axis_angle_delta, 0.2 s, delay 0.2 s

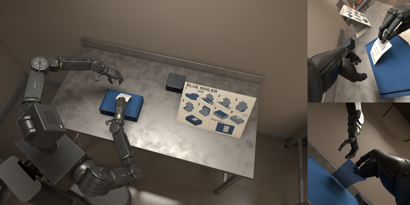R 534 113 149, 80 41 -45, 34 32 89, 0, tips 13 36 104, 20 45 105, 2 41 105, -8 36 47, -18 35 42. L 589 218 177, 0 0 -100, -64 76 0, 36, tips 13 -15 105, 17 -63 105, 3 -64 105, -10 -64 102, -23 -66 92. Base. Camera 73 -534 1444, 38 32 -87, 64 -77 0

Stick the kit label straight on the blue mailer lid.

right position: -1.1 -0.5 -2.8; rotation: -0.52 0.84 0.15 5.4; thumb: 0.0 1.8 -0.8; index: -0.2 -0.8 -0.3; middle: 0.2 -0.9 -0.5; ring: 0.0 -0.1 0.1; little: 0.0 0.0 0.0
left position: 0.0 0.0 0.0; gripper: 3.6; thumb: 0.0 0.1 0.0; index: 0.0 0.0 0.0; middle: 0.0 0.0 0.0; ring: 0.0 0.0 0.0; little: 0.0 0.0 0.0
base: 0.0 0.0 0.0
